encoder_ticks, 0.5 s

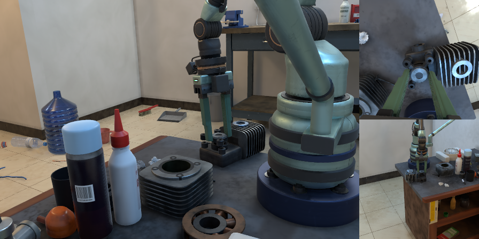R joints 20 4 146 37 -167, 212 -75 69, -11 4 -99, -54 -84 3, 39. Camera -97 548 314, 53 -80 -29, -84 -54 -5
2271,2097,3711,2463,153,39

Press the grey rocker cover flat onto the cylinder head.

2281,2111,3707,2455,110,0
